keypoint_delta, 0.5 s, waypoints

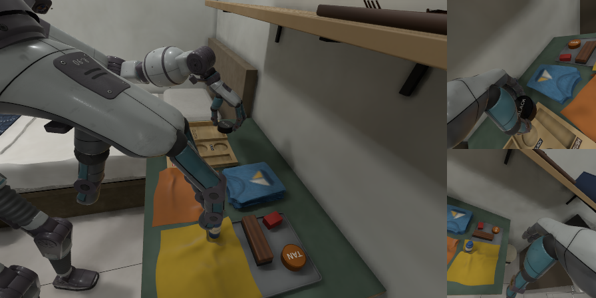R -73 196 160, 0 100 0, 100 0 -6, 119, tips 21 -14 152, 30 130 154, 6 130 155. L 45 405 729, -1 100 0, -98 -1 19, 58, tips 22 -17 153, 34 -96 155, 8 -94 155. Base. Camera 590, 5 59 81, 100 -8 0

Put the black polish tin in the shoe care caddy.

R500499500499501500499501500t500500500i500500500 L491582576514500486487500517t501487499i499506500m501505499 B500500500
